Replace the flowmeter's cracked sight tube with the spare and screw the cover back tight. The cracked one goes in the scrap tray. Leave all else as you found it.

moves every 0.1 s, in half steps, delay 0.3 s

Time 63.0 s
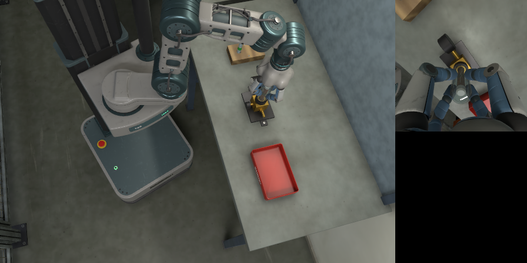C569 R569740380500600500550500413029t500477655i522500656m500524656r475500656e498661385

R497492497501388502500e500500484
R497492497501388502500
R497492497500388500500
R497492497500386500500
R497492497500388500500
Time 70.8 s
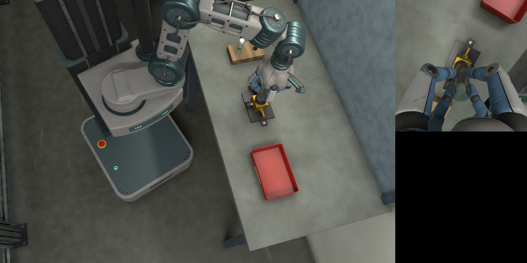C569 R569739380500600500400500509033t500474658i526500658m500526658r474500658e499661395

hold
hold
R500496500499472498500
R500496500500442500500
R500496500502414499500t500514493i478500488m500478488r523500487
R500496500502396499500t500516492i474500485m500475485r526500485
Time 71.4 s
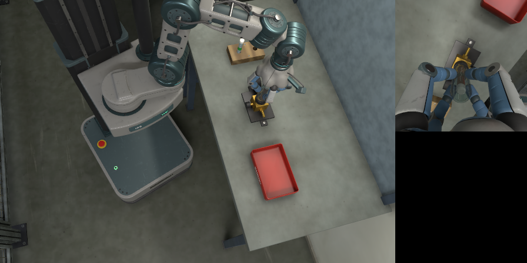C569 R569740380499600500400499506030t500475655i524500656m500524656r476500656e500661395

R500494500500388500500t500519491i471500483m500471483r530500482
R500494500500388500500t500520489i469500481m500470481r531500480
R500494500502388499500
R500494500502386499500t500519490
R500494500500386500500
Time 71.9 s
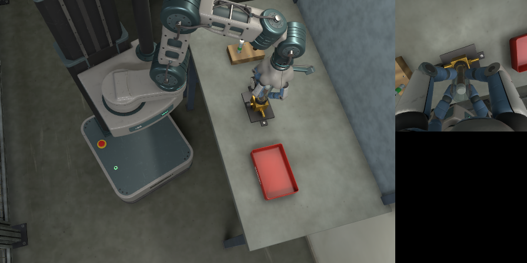C569 R569740380499600500432499427029t500476655i524500656m500524655r476500656e499661391

R500492500500388500500e497500487
R500492500500388500500
R500494500500388500500
R500494500503388500500
R500494500501388502500
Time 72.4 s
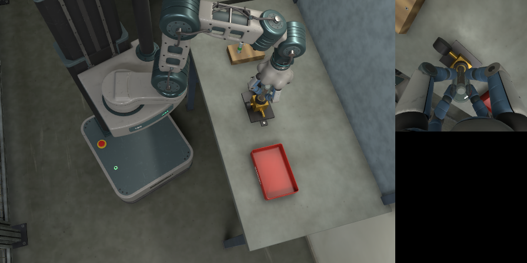C569 R569739380500600499530499405029t500476655i524500656m500523655r476500655e498661386

R499494498500386500500
R499494498500386500500
R499492498501388502500
R499492498501388502500
R499494498500388500500
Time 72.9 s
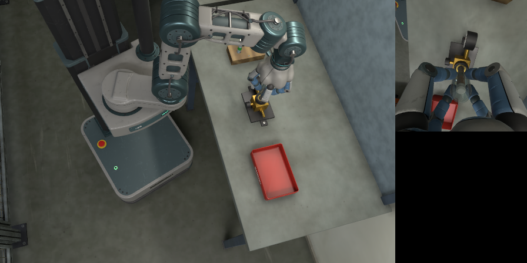C569 R569739380500600500598499479029t500476655i524500656m500523655r476500655e498661380

R499494498500388500500
R499494498500388500500
R499494498500388500500
R499492498500388500500
R499492498500388500500
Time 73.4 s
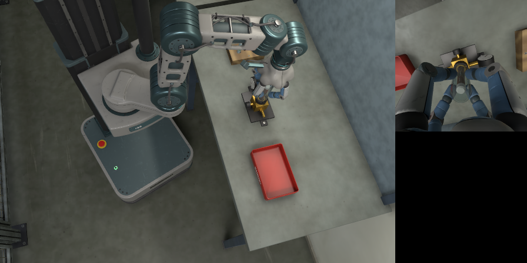C569 R569739380500600500566500575029t500476655i524500656m500523655r476500655e498661375

R499494498500386500500
R499494498499386498500
R499494498499388498500
R499492498500388500500
R500492497500388500500
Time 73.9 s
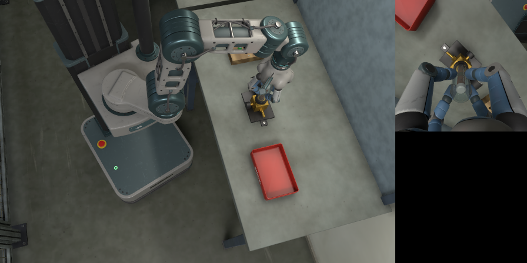C569 R569739380500600500467500595029t500476655i524500656m500524655r476500655e499661370

R500494497500390500500i470499481m499470481r531499480
R500494500500406500500
R500494500502430499500i470499481m499470481r531499480
R500494500500460497500i470499481m499470481r531499480
Ri470499481m499470481r531499480
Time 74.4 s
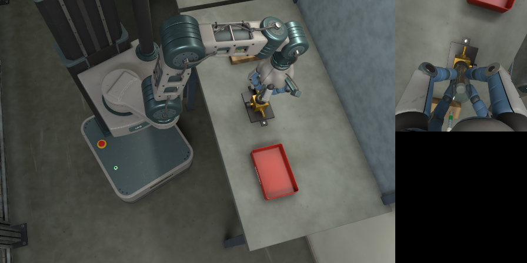C569 R569739380499600500402499521029t500476655i524500655m500523655r476500655e499662366

Ri470499481m499470481r531499480
Ri470499481m499470481r531499480
R500500500500500500500t500518491i470499481m499470481r531499480
Ri470499481m499470481r532499480
Ri470499481m499470481r531499480
Ri470499481m499470481r531499480
Ri470498481m499470481r531499480
Ri470498481m499470481r531498480
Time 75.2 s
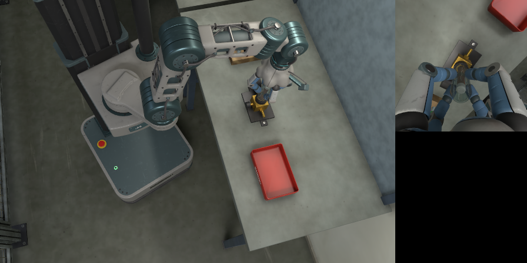C569 R569739380500600500400500496029t500476655i524500655m500523655r476500655e499662365

Ri470498481m499470481r531498480
Ri470498481m499470481r532498480
Ri471498482m499471482r530498481
Rt500509496i485499493m499485493r515499492
Rt500499500i501500500m500501500r499500500
Rt500498500i502500500m500502500r498500500
Rt500496500i504500500m500504500r496500500
Rt500493500i507500500m500507500r493500500
Rt500493501i508500501m500509501r492500501
Rt500495502
Rm500504501r496500501
R499498498500516500500t500499501i502500501r498500501
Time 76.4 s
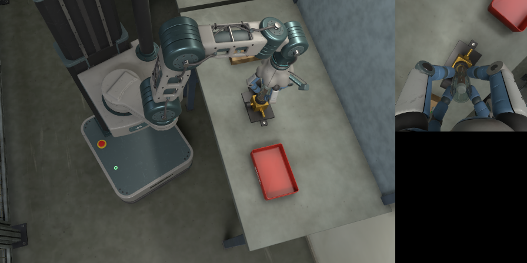C569 R569739380500600500400500496042t500469656i530500656m500530656r470500656e499662365

R499494498500538500500t500499500
R500494500500566500500
R502498499500594500500
R500500500500610500500
R500500500500614500500
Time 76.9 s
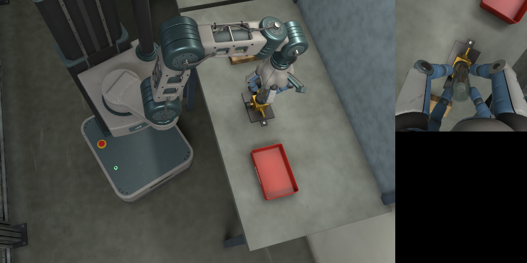C569 R569738380500600500401500515051t500465657i535500657m500535657r465500657e499662365

R500500500500614500500
R500500500500614500500
R500500500500614500500
R500500500500614500500
R500500500500614500500
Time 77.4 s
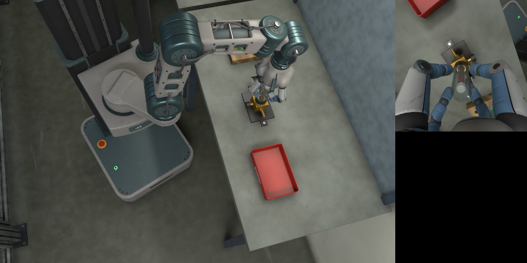C569 R569739380500600500462500592052t500465657i536500657m500535657r465500657e499661368

R500500500500614500500
R500500500500614500500
R500500500500614500500
R500500500500614500500e500498524
R500500500500614500500
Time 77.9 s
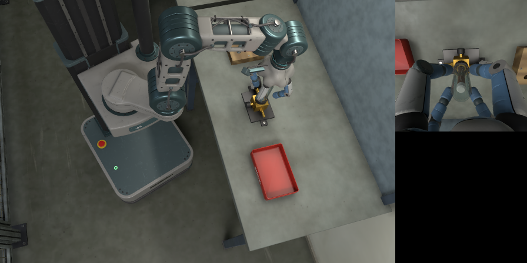C569 R569739380500600500563500578052t500465657i536500657m500535657r465500657e498661372

R500500500500612500500
R499500498500612500500
R500500500502614499500
R498500501500614500500
R500500500500614500500
